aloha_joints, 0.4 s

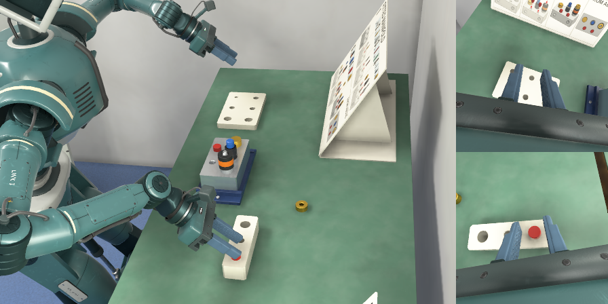R joints 61 88 -81 133 -150 55 73, 440 -360 930, 71 -9 -69, -12 -99 0, 35. L joints 75 79 -72 135 -132 64 59, 469 274 1032, 76 -8 -64, -11 -99 0, 28. Torso joints 387. Base. Camera 460 -1263 1799, -1 82 -58, 100 -4 -8
[1.301, 1.372, -1.265, 2.364, -2.296, 1.111, 1.027, 0.25, 1.065, 1.539, -1.409, 2.319, -2.611, 0.951, 1.279, 0.31, 0.387, 0.000, 0.000, 0.000]

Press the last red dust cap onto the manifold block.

[1.301, 1.372, -1.265, 2.365, -2.296, 1.111, 1.027, 0.25, 1.027, 1.523, -1.433, 2.302, -2.682, 0.929, 1.325, 0.31, 0.387, 0.000, 0.000, 0.000]
